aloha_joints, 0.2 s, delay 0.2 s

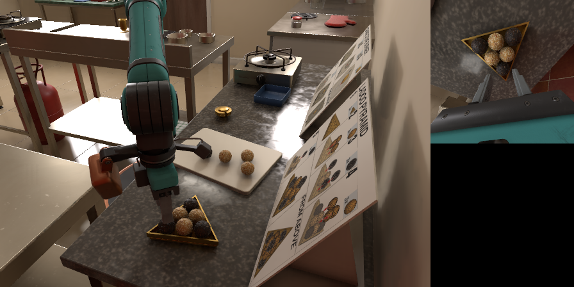R joints 4 0 105 0 75 80, 645 -44 72, 0 0 -100, 99 11 0, 44. Camera 1147 -57 528, -82 20 -53, 25 97 -2
[0.074, -0.006, 1.837, -0.001, 1.307, 1.388, 0.40]

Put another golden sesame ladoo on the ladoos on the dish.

[0.060, -0.019, 1.841, 0.000, 1.318, 1.394, 0.40]
